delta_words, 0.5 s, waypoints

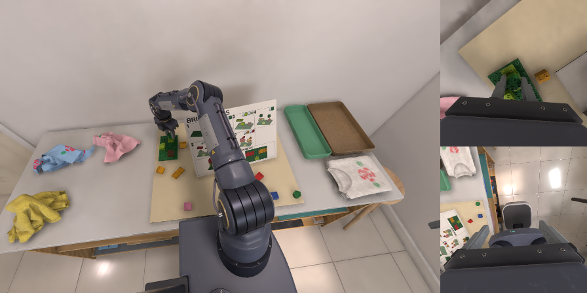R 397 347 14, 0 100 0, 14 0 -99, 110. L -265 771 616, -1 100 0, 87 1 -50, 31. Base. Head 82 55. Camera 832, 0 82 57, 100 0 0

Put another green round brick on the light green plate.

R near 1 L down 12 near 1 tipaway 0 close 31 B500500500
